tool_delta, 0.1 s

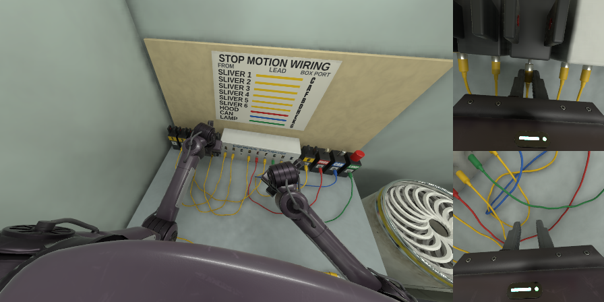R 195 572 249, 19 96 21, 67 3 -74, 27. L -71 611 458, 5 96 26, 98 0 -20, 13. Base. Head 10 52. Camera 679, 0 79 61, 100 0 0

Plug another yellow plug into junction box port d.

R497536499496501516500 L500500500500500500487 B500500500
